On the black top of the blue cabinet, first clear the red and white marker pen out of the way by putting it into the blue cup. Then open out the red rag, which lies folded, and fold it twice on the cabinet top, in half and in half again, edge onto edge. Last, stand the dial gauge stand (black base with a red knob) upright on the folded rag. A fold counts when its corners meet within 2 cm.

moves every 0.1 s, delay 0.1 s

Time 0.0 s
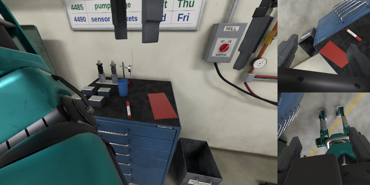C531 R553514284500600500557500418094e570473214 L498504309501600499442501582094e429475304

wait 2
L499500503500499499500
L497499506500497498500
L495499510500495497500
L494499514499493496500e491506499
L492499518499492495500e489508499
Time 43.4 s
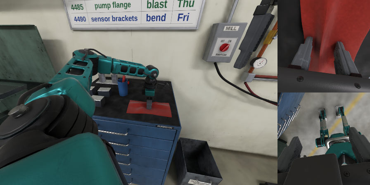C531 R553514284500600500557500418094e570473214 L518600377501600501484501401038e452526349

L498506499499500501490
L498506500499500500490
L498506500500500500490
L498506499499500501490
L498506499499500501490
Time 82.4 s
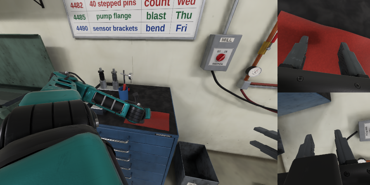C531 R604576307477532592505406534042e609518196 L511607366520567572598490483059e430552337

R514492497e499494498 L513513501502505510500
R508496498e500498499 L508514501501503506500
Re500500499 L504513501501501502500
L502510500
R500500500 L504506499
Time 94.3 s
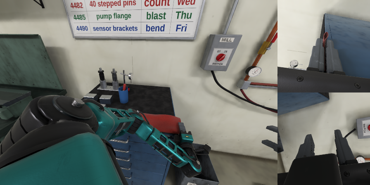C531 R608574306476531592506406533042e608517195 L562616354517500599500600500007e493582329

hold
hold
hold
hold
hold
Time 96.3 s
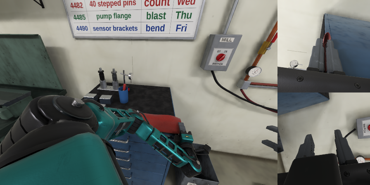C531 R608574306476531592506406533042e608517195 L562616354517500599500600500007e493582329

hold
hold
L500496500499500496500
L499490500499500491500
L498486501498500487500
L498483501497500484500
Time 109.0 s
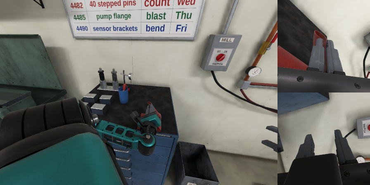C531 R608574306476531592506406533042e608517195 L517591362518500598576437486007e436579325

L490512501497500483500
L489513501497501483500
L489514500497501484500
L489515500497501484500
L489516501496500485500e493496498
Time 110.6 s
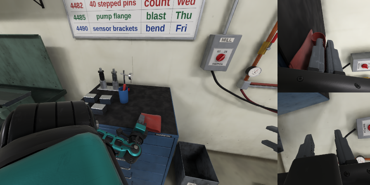C531 R608574306476531592506406533042e608517195 L506609362520505598532405499007e428577320

L500498500501500507500
L500497500502501510500
L501497500503501511500
L501498500502500510500
L501499500501500506500
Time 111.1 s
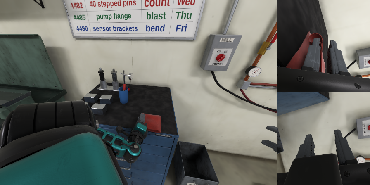C531 R608574306476531592506406533042e608517195 L506607362520505598547412495018e428576321

hold
hold
L498499501502500507500
L495499501503501513500
L490499501503501515500
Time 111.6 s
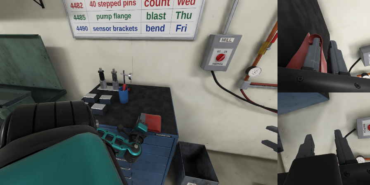C531 R608574306476531592506406533042e608517195 L506607363520505598556417493018e428575323

L486499502503501515500
L482498503503500514500
L479497503502500512500
L477494503501500510500
L478490503500501509500
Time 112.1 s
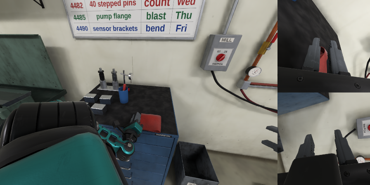C531 R608574306476531592506406533042e608517195 L496606364520505598575435488018e424563328

L483489502499501509500
L489489502498500507500
L494493501498499504500
hold
L500500500500500500500
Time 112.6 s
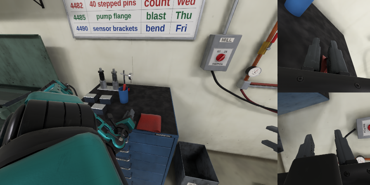C531 R608574306476531592506406533042e608517195 L489601365520510597582444489018e424550333

hold
hold
L503500501498501503500
L507500501495503507500
L511500501492504511500
L513500501490505513500
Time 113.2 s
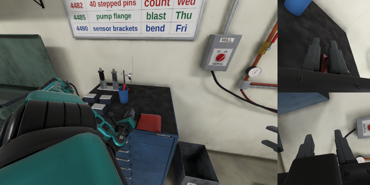C531 R608574306476531592506406533042e608517195 L491601365522517596586450489018e426546336

L514500500490505514500
L514500500490505514500
L514500500489505515500
L514500500489505515500
L514501499489505514500
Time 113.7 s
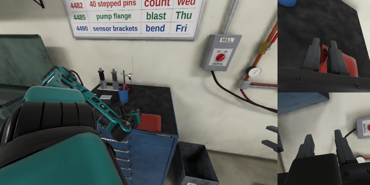C531 R608574306476531592506406533042e608517195 L499601365523542588596473488018e430537340

L514502499490505514500
L514505499490505514500
L515508499490505513500
L514509500492504511500
L511511501494503508500
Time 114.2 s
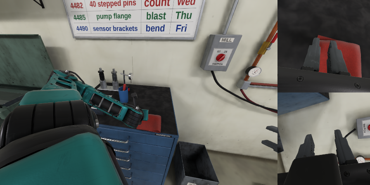C531 R608574306476531592506406534042e608517195 L507604365517563576598495482018e430549338

L506512501497502504500
L502513502499501502500
L501513503
L501512503
L500510503
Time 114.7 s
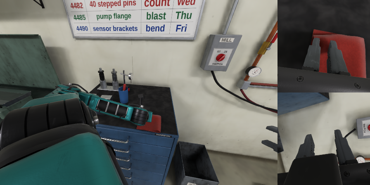C531 R608574306476531592506406534042e608517195 L510610366514567573598501480018e431557336

L500507503
L500505501
hold
hold
hold
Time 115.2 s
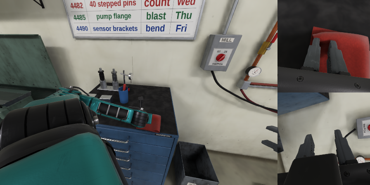C531 R608574306476531592506406533042e608517195 L510613367515567573598501480018e431558335

L500497500
L499492500500500500503
L498487500
L496484500500500500516
L492481500
L490479501500500500515
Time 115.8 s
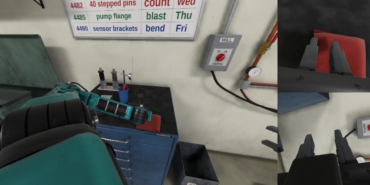C531 R608574306476531592506406533042e608517195 L508607366515567573598500480035e430548338

L490481501
L492486500
L496492500
hold
hold
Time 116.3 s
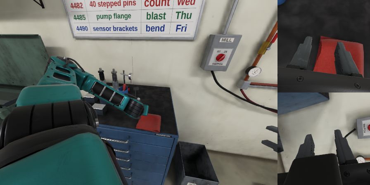C531 R608574306476531592506406533042e608517195 L504599367515567573598501480045e432530341

hold
L496504497
L492507493
L489510489500499500500
L486513487500498500500
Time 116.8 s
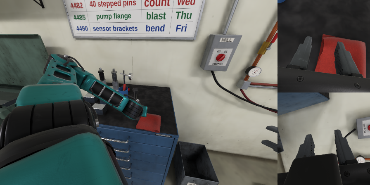C531 R608574306476531592506406533042e608517195 L502601365515567573598500480045e432529341

L485514486
L485514486500499500500
L487514488500498500500
L490513490
L493512493
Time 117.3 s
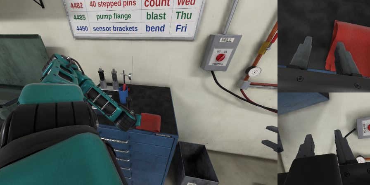C531 R608574306476531592506406533042e608517195 L495609358512567573599500483045e431532341

L496511496
L498509498
L500507499
L500503499
L500501497
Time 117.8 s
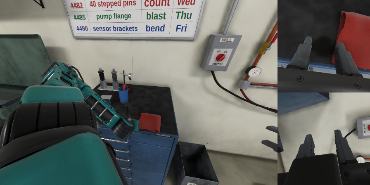C531 R608574306476531592506406533042e608517195 L493614356512566574599500483045e430536340

L500502496
L499501495
L499501494
L499501494
L499501495
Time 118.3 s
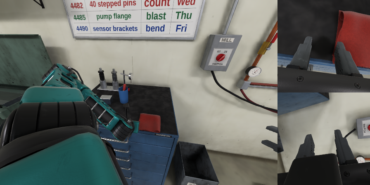C531 R608574306476531592506406533042e608517195 L493614354512566574599500483045e429538339

L499501496
hold
hold
hold
L500497500499499500500
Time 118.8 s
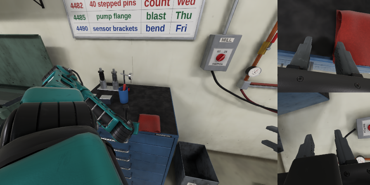C531 R608574306476531592506406533042e608517195 L493614352512566574599500483045e429539339

L500492500499498500503
L500488501498496499500
L500488502496492497505
L501491503494488496500
L501494504493486495504
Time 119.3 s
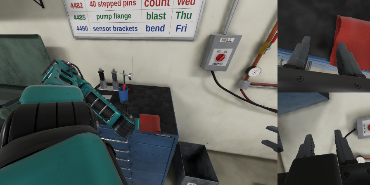C531 R608574306476531592506406533042e608517195 L493608353506571571600495496051e431533341

L500495505492485495500
L500495505492484495504
L500495504493484494500
L500495504493484494504
L501495504492484494500
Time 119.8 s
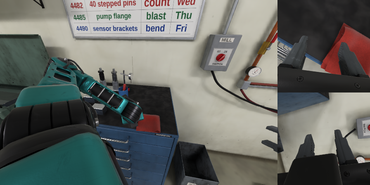C531 R608574306476531592506406533042e608517195 L493606355495580560595486527063e431531341

L501495504492485495505
L501495504492485495500
L501496504492484494500
L502497503493484494500
L502498503493485495503
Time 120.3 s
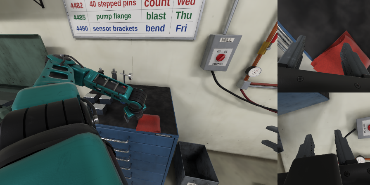C531 R608574306476531592506406533042e608517195 L494603357488589544581483556068e431530341

L502500504492485495500
L502502504492484494500
L503502503493484494500
L502502503493485495503
L502502504492485495500
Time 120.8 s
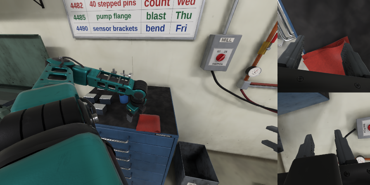C531 R608574306476531592506406533042e608517195 L495604359487596526559486580074e431532341

L503502504492484494500
L503502503493484494500
L503502504493485494503
L503501504492485495500
L504501503492485495500
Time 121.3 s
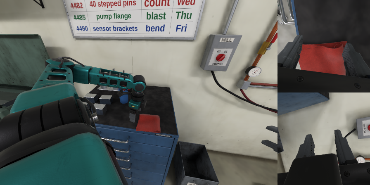C531 R608574306476531592506406533042e608517195 L497605361492599508531495595077e431533341

L503501503494487495500
L502501503496491496500
L501501501498495498500
hold
L500500500
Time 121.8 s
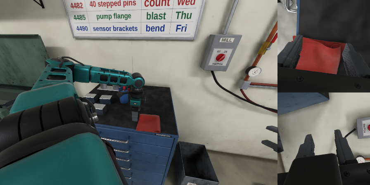C531 R608574306476531592506406533042e608517195 L498605362497600501516500599077e431532341

hold
L500501500
L501506501
L501512502499500500503
L501517503
L502518503
L502516502500500501500
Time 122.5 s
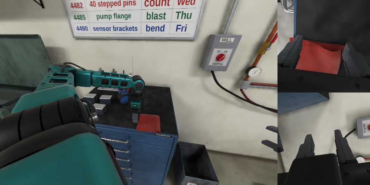C531 R608574306476531592506406534042e608517195 L498611363497600500516501599080e432541341

L500513501
L500509501500500500500
L500505501
L500503500500500500497
L500501500500500500509
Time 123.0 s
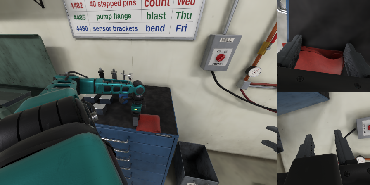C531 R608574306476531592506406533042e608517195 L499616363497600499516501599081e432546340

L500501500
hold
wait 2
L500501503
L501501506
L502501510
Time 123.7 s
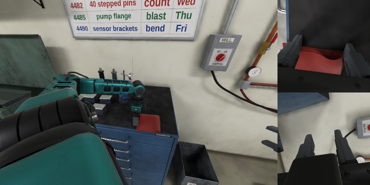C531 R608574306476531592506406533042e608517196 L499616364497600499516502599080e433547340

L501501512
L501501511
L501501509
L501501507
L501501505500500500506
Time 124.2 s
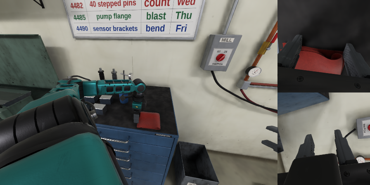C531 R608574306476531592506406533042e608517195 L500616369497600499516502599080e435551340

L500501502
L500501499501500500508
L499501497
L499501498500500500503
L500501498
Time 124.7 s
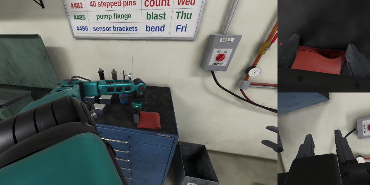C531 R608574306476531592506406533042e608517195 L500616370497600499516501599092e435551340

L500501498
L499501498
L499501498
hold
hold
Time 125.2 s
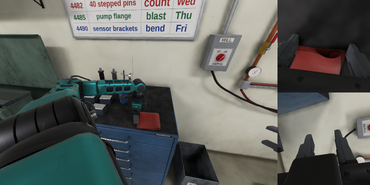C531 R608574306476531592506406533042e608517195 L499616369497600499516502599092e434550340

hold
L500498499
L500496498500500501495
L500496497499500501500
L500498496498500500500
L500500498499500500495
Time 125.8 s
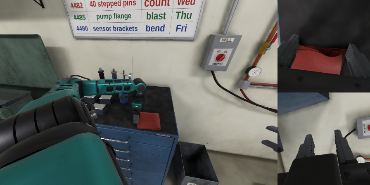C531 R608574306476531592506406533042e608517195 L499615368496600498516503599087e434550340

hold
L500502500500500500496
L500503500
L500504499
L500504500
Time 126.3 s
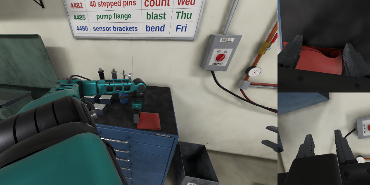C531 R608574306476531592506406533042e608517195 L499616367496600497516503599078e434550340

hold
hold
hold
L500502499500500500500
hold
L500502500500500500500
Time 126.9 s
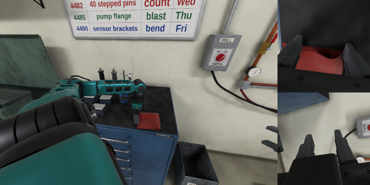C531 R608574306476531592506406533042e609517195 L500616367497600498516503599078e434550340

L500502500500500500505
L500502499
L500502498500499500509
L499502498
L499502498500500500505
L500502497
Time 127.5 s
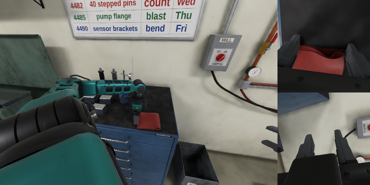C531 R608574306476531592506406533042e608517195 L499616367497600498516502599090e434549340

L500502497500499501503
hold
L499502498
L499502498
hold
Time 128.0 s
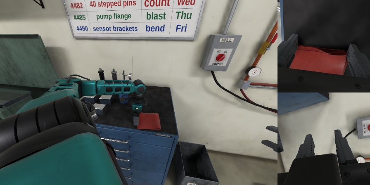C531 R608574306476531592506406533042e608517195 L499616366496600499515502599094e434549340

hold
L499499500
L499496500
L498488502
L497480503500501500500
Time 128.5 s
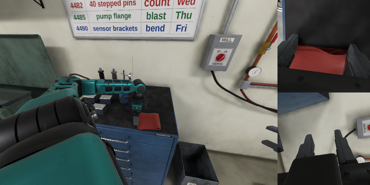C531 R608574306476531592506406534042e608517195 L499614366496600498515502599094e433547340

L494471505500502500500
L491466507500503500500
L491467507500503500500
R500500500 L492474505e499454498
L495485503
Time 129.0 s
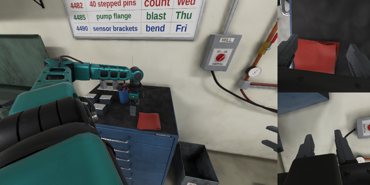C531 R608574306476531592506406533042e608517195 L495598369496600499519502598094e431526341

hold
hold
hold
L496495502503504501500
L491489505506508502493
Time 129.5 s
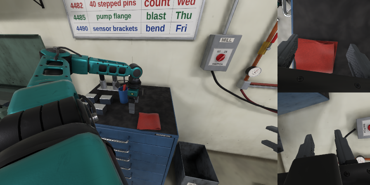C531 R608574306476531592506406534042e608517195 L494596369496600500521501598094e431522340

L487484507508511503500
L485482508509513504488
L483480509510514505500
L482480510510515505496
L483483511510515505500
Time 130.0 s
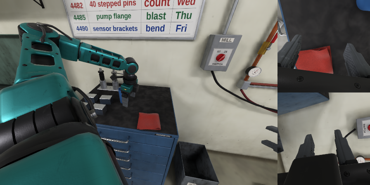C531 R608574306476531592506406533042e608517195 L485586374491598520545486588078e429505333

L484486511510514504497
L484489513511514504500
L484491514511514505497
L485493514510514505500
L485493514510515505496
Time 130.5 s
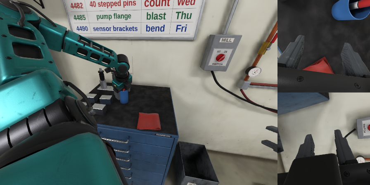C531 R608574306476531592506406533042e608517195 L476580382491591541569475568072e426495325

L485492513511515505500
L485492513511514504497
L486492513510514504500
L486492514510514505497
L486493514511514505500
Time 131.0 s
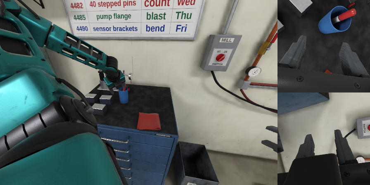C531 R608574306476531592506406533042e608517195 L468576389498580560587471541062e423490317

L486493514511514504497
L488494516510515504500
L490495520511515505500
L493497524511514505500
L495499526510514504497
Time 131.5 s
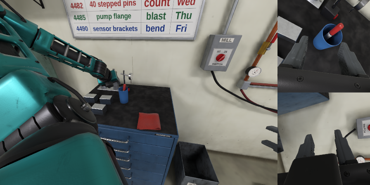C531 R608574306476531592506406533042e608517195 L463573400511566574596474509059e418493313

L496500528510514504500
L496500528511514504500
L496500528511514505500
L496500527511514505497
L496499527511514504500
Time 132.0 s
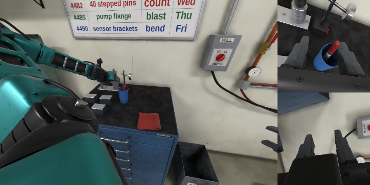C531 R608574306476531592506406533042e608517195 L460573415528552581596484478053e412506317

L496499527511514504500
L496500527510514504500
L497501526510514504497
L498501521509512504500
L498500515506508503500
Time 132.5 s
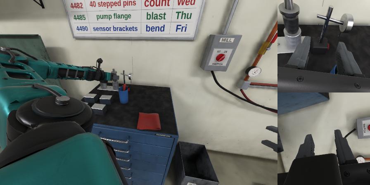C531 R608574306476531592506406534042e609517195 L459573429546539580587498451050e410524321

L499499508503504502500
hold
hold
hold
L504503506500501500500
L508507512500503500495
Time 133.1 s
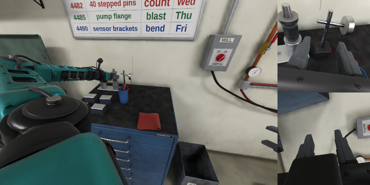C531 R608574306476531592506406533042e609517195 L459573432548538579585501448050e411527323

L513511518499504500500
L516512521498504500492
L518513523499504501500
L517514522499504501500
L515512520499503501500
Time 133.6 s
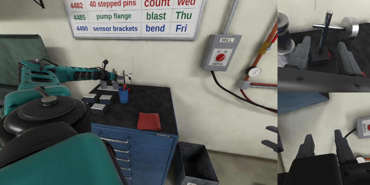C531 R608574306476531592506406534042e608517195 L467579442554540574581500441048e423533335

L513510518499501501494
L511508515500500500500
L509507513
L508506510
L506505507
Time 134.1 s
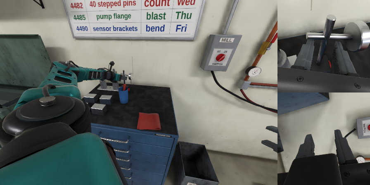C531 R608574306476531592506406534042e608517195 L474584451556541573579500439037e435536343

L503502504
hold
L500500500
hold
L500500500500500500463
hold
